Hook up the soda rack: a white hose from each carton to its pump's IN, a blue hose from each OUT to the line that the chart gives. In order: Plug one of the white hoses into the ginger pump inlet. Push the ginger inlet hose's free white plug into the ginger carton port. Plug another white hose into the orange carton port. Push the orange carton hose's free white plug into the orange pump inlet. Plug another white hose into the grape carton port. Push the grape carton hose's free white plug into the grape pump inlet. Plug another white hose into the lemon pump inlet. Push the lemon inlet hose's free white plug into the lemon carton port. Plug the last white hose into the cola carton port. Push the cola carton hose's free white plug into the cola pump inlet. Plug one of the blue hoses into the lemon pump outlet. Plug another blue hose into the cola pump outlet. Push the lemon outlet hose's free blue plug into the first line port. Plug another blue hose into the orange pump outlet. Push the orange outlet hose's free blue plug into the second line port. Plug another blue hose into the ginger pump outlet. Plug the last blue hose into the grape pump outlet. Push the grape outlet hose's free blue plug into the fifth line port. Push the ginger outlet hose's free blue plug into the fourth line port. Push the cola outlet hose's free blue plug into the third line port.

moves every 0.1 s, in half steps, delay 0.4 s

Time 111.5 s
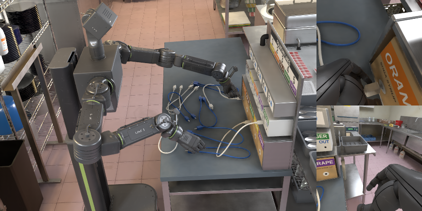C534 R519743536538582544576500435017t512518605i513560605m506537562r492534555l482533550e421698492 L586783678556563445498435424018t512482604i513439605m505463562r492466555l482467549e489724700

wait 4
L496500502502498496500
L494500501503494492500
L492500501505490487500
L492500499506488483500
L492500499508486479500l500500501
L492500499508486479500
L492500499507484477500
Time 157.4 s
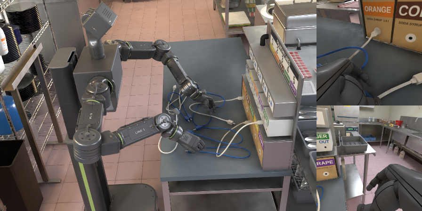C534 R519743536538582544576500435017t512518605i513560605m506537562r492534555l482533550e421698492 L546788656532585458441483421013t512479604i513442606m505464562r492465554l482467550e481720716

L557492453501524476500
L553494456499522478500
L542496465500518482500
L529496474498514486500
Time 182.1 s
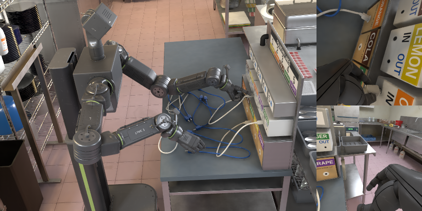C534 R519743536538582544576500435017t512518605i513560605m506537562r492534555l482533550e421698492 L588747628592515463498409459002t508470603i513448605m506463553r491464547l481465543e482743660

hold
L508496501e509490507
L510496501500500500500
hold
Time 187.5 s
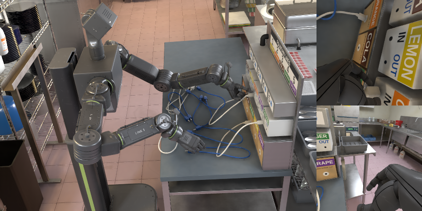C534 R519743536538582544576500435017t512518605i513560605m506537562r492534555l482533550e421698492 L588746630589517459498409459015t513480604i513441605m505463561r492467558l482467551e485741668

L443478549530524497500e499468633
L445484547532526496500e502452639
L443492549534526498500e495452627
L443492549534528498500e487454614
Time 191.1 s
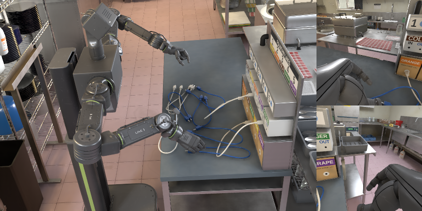C534 R519743536538582544576500435017t512518605i513560605m506537562r492534555l482533550e422698492 L516738709541576450422500437017t513481604i513440605m505463562r492466556l482467550e417681749

B501539500
B500523500
hold
hold
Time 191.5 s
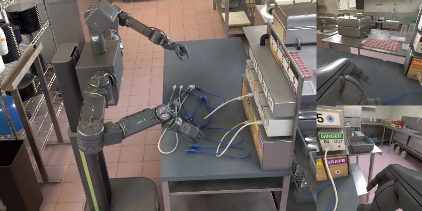C534 R519742554538582543576500435017t512518605i513560605m506537562r492534555l482533550e422698506 L516739726541576450422500437017t513481604i513440605m505463562r492466556l482467550e417681763

hold
hold
hold
hold
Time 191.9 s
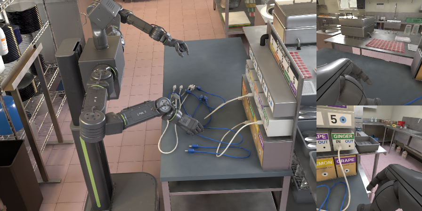C534 R520742562538582543576500435017t512518605i513560605m506537562r492534555l482533550e422698517 L516739734541576449422500437017t513481604i513440605m505463562r492466556l482467550e417682775

hold
hold
L498498496
hold
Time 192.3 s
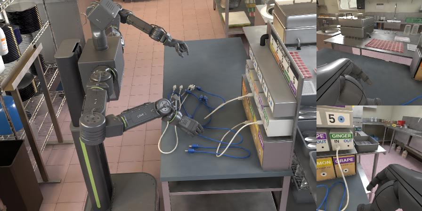C534 R520743562538582544576500435017t512518605i513560605m506537562r492534555l482533550e422698517 L517739734541576450422500437017t513481604i513440605m505463562r492466556l482467550e417682774

hold
R496508519500496500500
R492518539502494500500i500499500
R491530565502488500500
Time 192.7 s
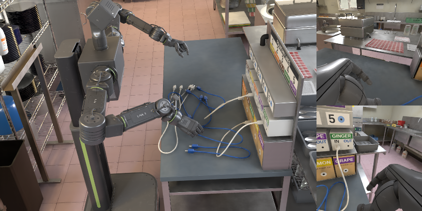C534 R520743561538582544576500435017t512518605i513560605m506537562r492534555l482533550e422698517 L516738734541576450422500437017t513481604i513440605m505463562r492466556l482467550e417681774

R490538586502484498500t500501500
R488546602502482498500
R486550608504480498500
R487552612504480498500
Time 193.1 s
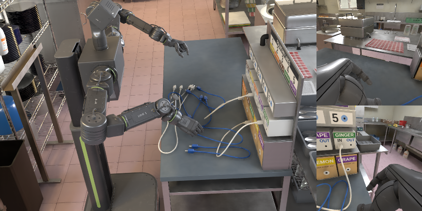C534 R519744565537582545577500436017t512518605i513560605m506537562r492534555l482533550e423698517 L516739734541576450422500437017t513481604i513440605m505463562r492466556l482467550e417682774

R487554614504480500500
R483554615504480500500
R480554611504480498500e584538531
R474554608504480498500
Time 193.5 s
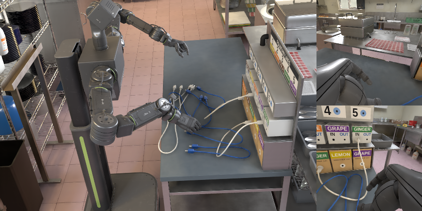C534 R518752581533581549583500444016t513519605i513560605m506537562r492534555l482533550e432701518 L517739734541576450422500437017t513481604i513440605m505463562r492466556l482467550e417682774

R470556604504480498500
R463554603504480500500
R457550602504480500500e564552547
R453548602504480500500
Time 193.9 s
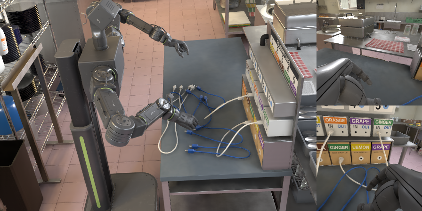C534 R515762601528580554589500454016t513519605i513560605m506537562r492534555l482533550e448708523 L517739734541576450422500437017t513481604i513440605m505463562r492466556l482467550e417681774

R449548600504480498500
R447548599504480498500
R446546595504480498500e545560557
R450542586504482500500
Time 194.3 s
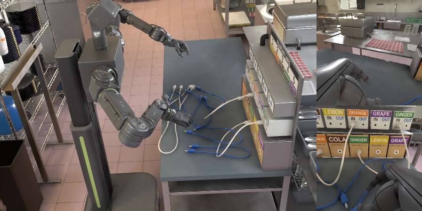C534 R510769615523579558593500463016t513519605i513560605m506537562r492534555l482533550e457714528 L517739734541576450422500437017t513481604i513440605m505463562r492466556l482467550e417681774

R455538580504484500500
R463530565502488500500
R472524552502490500500
R483514530
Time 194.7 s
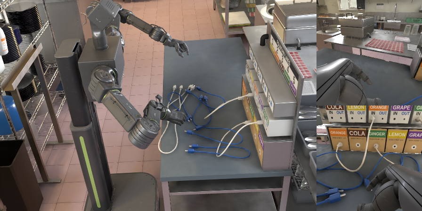C534 R502777631517577561596500473016t513519605i513560605m506537562r492534555l482533550e465724537 L517739734541576450422500437017t513481604i513440605m505463562r492466556l482467550e417681774

hold
hold
hold
R498500498
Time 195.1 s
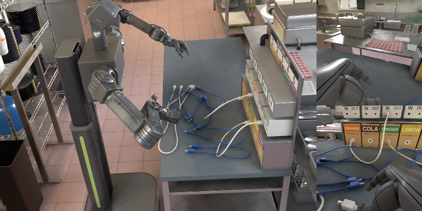C534 R496782642513577563598500480016t513519605i513560605m506537562r492534555l482533550e469732545 L517739734541576450422500437017t513481604i513440605m505463562r492466556l482467550e417681774

hold
Rt500502500
R498504502500498498500t500501500i500499500
R499510508
R502520516500496498500e510506517
R505526524500494500500
R505530526500494500500
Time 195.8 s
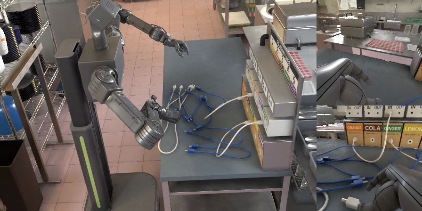C534 R496782643512576563598500481015t513520605i513560605m506537562r492534555l482533550e469733546 L517739734541576450422500437017t513481604i513440605m505463562r492466556l482467550e417681774

R505534526500494500500
R504534520
R504532516
R501526512
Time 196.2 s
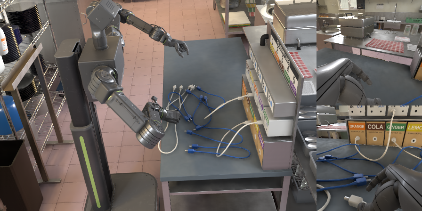C534 R496786646511576564599499483015t513520605i513559605m506537562r492534555l482533550e471734548 L516739734541576450422500437017t513481604i513440605m505463562r492466556l482467550e417681774

R499520508
hold
hold
hold
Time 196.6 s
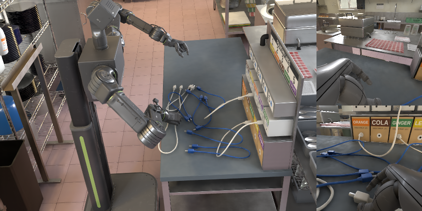C534 R497791649510576564599500485015t513520605i513559605m506537562r492534555l482533550e471737552 L517739734541576450422500437017t513481604i513440605m505463562r492466556l482467550e417681774

hold
Rt499505500i500495500
hold
Rt499505500i500495500
Rt498505500i500495500
